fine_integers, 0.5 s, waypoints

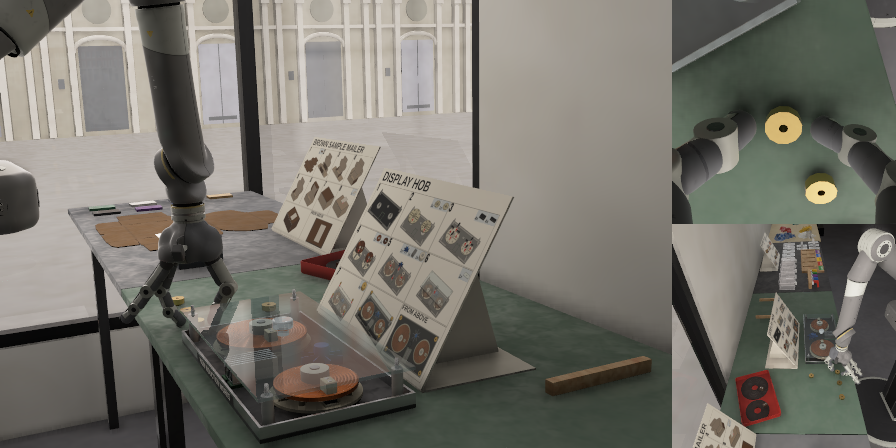R 435 95 874, 0 0 -100, -81 58 0, 40, tips 0 -33 176, 30 119 162, 0 30 178, -30 123 159. Base. Camera -5 -1200 1292, 49 85 -19, 86 -50 -4
43502,9542,87391,-14340,27919,6,3954,0,-3275,17571,3034,11869,16220,0,3009,17785,-3034,12282,15877,0,0,0

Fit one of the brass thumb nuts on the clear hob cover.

43490,9527,87423,-14328,27916,1,2751,0,-2918,17470,3034,12424,15660,0,2535,17683,-3034,12389,15772,-33,0,-2
